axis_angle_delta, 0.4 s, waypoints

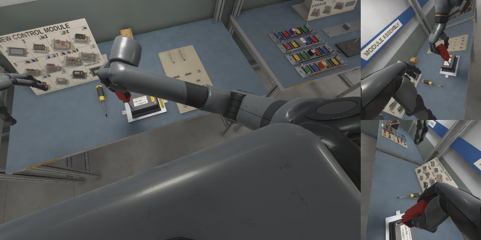R 529 82 1130, 2 -2 -100, 71 70 0, 36, tips 17 20 124, 26 72 125, 6 72 124, -15 69 121. L 488 328 1222, 1 0 -100, -77 64 0, 96, tips 17 16 120, 29 -109 121, 6 -110 123, -18 -110 119. Base. Head -20 66. Camera 104 -20 1637, 38 -14 -91, -35 -94 0

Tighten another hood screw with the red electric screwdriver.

right position: 0.0 -0.1 -0.6; rotation: -0.46 0.87 -0.18 0.3; gripper: 2.1; thumb: 0.4 3.7 -1.2; index: -0.1 -1.9 -0.5; middle: 0.0 -1.4 -0.5; ring: -0.1 -0.5 -0.1
left position: 0.1 0.0 -0.1; rotation: -0.19 0.98 0.02 0.1; thumb: 0.0 0.0 0.0; index: 0.0 0.0 0.0; middle: 0.0 0.0 0.0; ring: 0.0 0.0 0.0
base: 0.0 0.0 0.0
head: 0.1 0.0
